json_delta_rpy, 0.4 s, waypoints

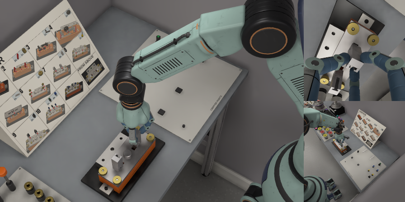R 434 208 122, -3 0 -100, -100 1 3, 21, tips 0 -17 146, 17 10 146, -16 10 146. Base. Camera 47 704 1153, 32 -49 -81, -83 -56 0

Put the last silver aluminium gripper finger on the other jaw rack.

{"arm": {"position": {"x": 0.5, "y": -0.3, "z": -8.1}, "rotation": {"roll": 0.0, "pitch": -0.1, "yaw": 0.0}, "grip": 0.05, "thumb": {"thumb_x": 0.0, "thumb_y": 2.2, "thumb_z": -1.0}, "index": {"index_x": -9.9, "index_y": -2.2, "index_z": -4.0}, "middle": {"middle_x": 9.1, "middle_y": -3.2, "middle_z": -4.0}}, "base": {"forward": -0.3, "left": 0.2, "turn_left": 0.0}}
